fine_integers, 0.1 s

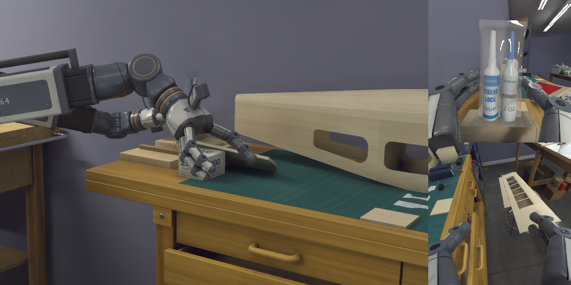R 614 -396 128, 52 -64 -56, -79 -61 -4, 102, tips 0 -60 145, 12 59 147, -12 58 147. L 667 309 105, 80 -54 27, -55 -83 -1, 71, tips 0 46 145, 12 -41 146, -12 -41 146. Camera 342 -1591 428, 20 96 -21, 98 -20 2
61436,-39566,12785,22118,-11239,11985,10178,0,-6035,14537,1152,5870,14683,-1151,5834,14687,66712,30883,10520,15879,-4947,21067,7056,0,4633,14533,1151,-4149,14647,-1151,-4117,14648

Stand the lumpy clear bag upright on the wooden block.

61431,-39559,12810,22121,-11244,11983,10225,0,-6077,14526,1152,5906,14677,-1151,5870,14681,66720,30968,10495,15878,-4957,21067,7147,0,4798,14536,1152,-4311,14653,-1151,-4280,14654
